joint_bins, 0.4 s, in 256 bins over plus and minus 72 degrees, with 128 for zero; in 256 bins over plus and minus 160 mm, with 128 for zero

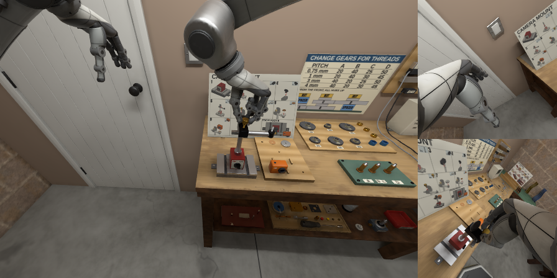R joints 133 39 -112 94 -67 98 -41, 527 -76 245, 0 0 -100, 24 -97 0, 11, tips 16 36 134, 26 61 135, 6 66 135, -11 46 60. L joints 75 68 -24 119 80 -110 58, 586 293 353, 0 0 -100, -100 0 0, 104, tips 9 10 133, 25 -112 135, 7 -113 135, -11 -113 131. Torso joints 646. Base. Camera 141 6 485, 77 4 -64, 5 -100 0

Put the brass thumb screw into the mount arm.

128 128 128 128 128 128 128 1 127 127 128 128 128 128 128 128 128 128 128 128 128 128 128 128 128 128 128 255 128 128 128 128 128 128 128 128 128 128 128 128 128 128 128 128
